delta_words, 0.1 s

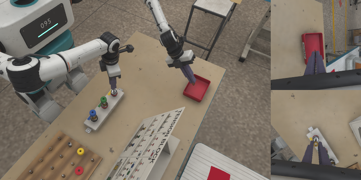R -77 805 579, 0 100 0, 31 0 -95, 17. L 313 852 647, 57 77 -28, 69 -64 -34, 4. Base. Camera 915, 3 83 56, 100 -3 0

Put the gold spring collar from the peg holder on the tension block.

R right 1 down 8 away 2 tipaway 0 close 3 L right 8 down 15 near 11 tipaway 0 close 4 B500500500
